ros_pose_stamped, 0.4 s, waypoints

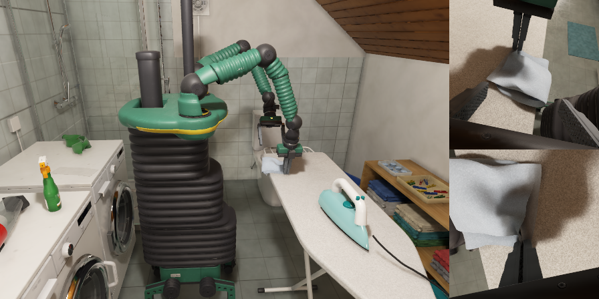R 488 -107 898, 0 16 -99, 100 2 0, 2. L 450 59 982, 1 -61 -79, -100 -1 0, 110. Base. Camera 117 -1337 1524, 5 92 -38, 100 -6 0
right_pose: {position: {x: 0.4876, y: -0.1066, z: 0.8984}, orientation: {x: -0.698, y: -0.711, z: -0.055, w: 0.057}}
right_gripper: {position: 0.0020}
left_pose: {position: {x: 0.4502, y: 0.0595, z: 0.9824}, orientation: {x: 0.674, y: -0.664, z: 0.231, w: 0.228}}
left_gripper: {position: 0.1100}
base: {forward: 0.0000, left: 0.0000, turn_left: 0.000}

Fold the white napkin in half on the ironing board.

right_pose: {position: {x: 0.4878, y: -0.1064, z: 0.8985}, orientation: {x: -0.699, y: -0.711, z: -0.050, w: 0.056}}
right_gripper: {position: 0.0080}
left_pose: {position: {x: 0.4499, y: 0.0602, z: 0.9819}, orientation: {x: 0.674, y: -0.664, z: 0.231, w: 0.228}}
base: {forward: -0.0001, left: 0.0001, turn_left: 0.000}
